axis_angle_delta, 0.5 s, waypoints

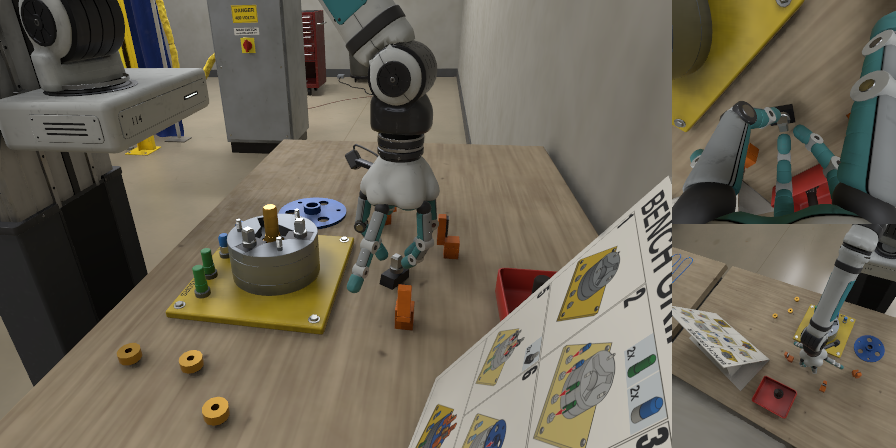R 589 -120 45, 0 0 -100, 99 -10 0, 25, tips 0 -21 147, 113 -37 129, 12 17 146, -12 17 147, -109 -35 133. Base. Camera 626 -697 392, -19 87 -46, 98 20 -4

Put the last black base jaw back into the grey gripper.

position: 0.0 0.0 -0.8; rotation: 0.61 -0.41 -0.68 0.3; gripper: 2.1; thumb: 0.0 0.3 0.0; index: 0.0 0.0 -0.1; middle: -0.2 -0.3 0.0; ring: 0.2 -0.3 0.0; little: -0.3 -0.1 -0.3
base: 0.0 0.0 0.0
